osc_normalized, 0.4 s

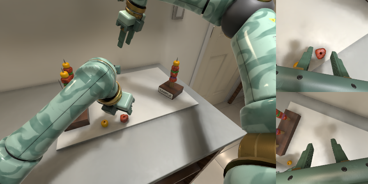R 645 -326 250, 40 15 -90, 34 -94 0, 44. L 466 -193 75, 21 -37 -91, -87 -50 0, 44. Base. Head -37 39. Camera 189 -52 402, 62 -47 -62, -61 -80 0

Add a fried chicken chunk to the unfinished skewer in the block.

[0.000, 0.000, 0.000, 0.000, 0.000, 0.000, 0.20, -0.003, 0.001, -0.063, 0.000, 0.000, 0.000, 0.19, 0.000, 0.000, 0.000, 0.000, 0.000]
